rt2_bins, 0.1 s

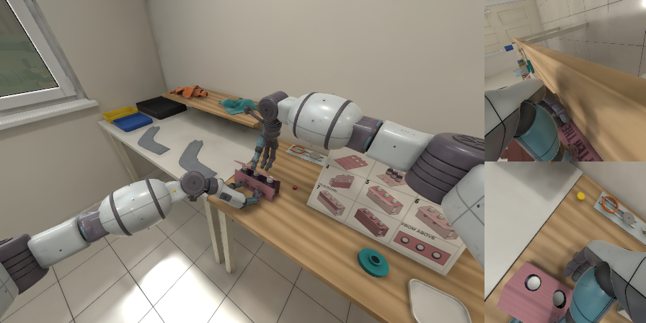R 809 26 120, -49 27 -83, 73 -40 -56, 82, tips 22 7 153, 29 109 155, 6 109 155. L 747 63 32, 82 -46 -34, 55 80 24, 43, tips 21 -26 154, 30 -89 155, 6 -89 155. Base. Head 9 38. Camera 233 13 583, 78 12 -61, 15 -99 0

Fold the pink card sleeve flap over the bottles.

0 125 129 126 126 123 128 79 128 128 128 128 128 128 128 128 128 128 128 128 128 128 128 166 128 128 128 128 128 128 128 128 128 128 128 128 128 128
